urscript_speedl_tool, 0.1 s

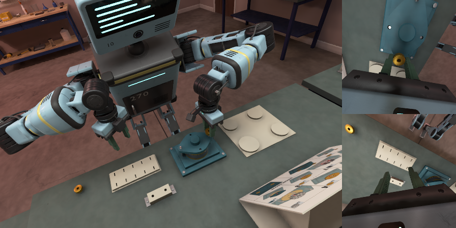R -259 483 424, 0 100 0, 49 0 87, 50. L 60 565 499, 0 100 0, -43 0 90, 31. Base. Camera 676, -11 67 74, 99 16 0

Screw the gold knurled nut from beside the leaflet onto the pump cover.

speedl(in_tool([0.000, 0.000, 0.000, 0.00, 0.00, 0.00]), a=5) # right
rq_move(139) # right
speedl(in_tool([0.000, 0.000, 0.009, 0.00, 0.00, 0.00]), a=5) # left
rq_move(255) # left
set_base([0.000, 0.000, 0.00])
